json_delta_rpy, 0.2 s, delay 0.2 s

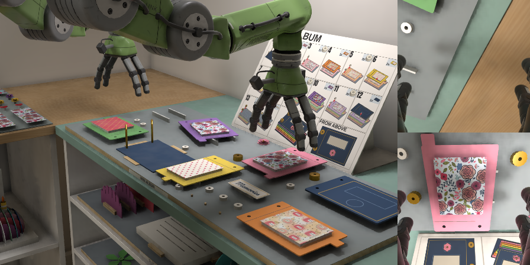R 588 -117 890, 0 0 -100, 0 100 0, 126, tips 18 -74 147, 18 74 147, -18 74 147, -18 -74 147. L 501 446 889, 0 0 -100, -38 92 0, 126, tips 18 74 147, 18 -74 147, -18 -74 147, -18 74 147. Base. Camera -225 -936 1277, 55 77 -32, 81 -58 1

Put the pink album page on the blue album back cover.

{"right": {"position": {"x": -0.4, "y": -2.2, "z": -19.1}, "rotation": {"roll": 0.2, "pitch": -0.3, "yaw": -0.3}, "grip": 0.91, "thumb": {"thumb_x": 0.0, "thumb_y": 1.4, "thumb_z": 2.2}, "index": {"index_x": 0.0, "index_y": -4.5, "index_z": 3.3}, "middle": {"middle_x": 0.0, "middle_y": -4.5, "middle_z": 3.3}, "ring": {"ring_x": 0.0, "ring_y": 4.5, "ring_z": 3.3}}, "left": {"position": {"x": 0.3, "y": 0.0, "z": -0.3}}}
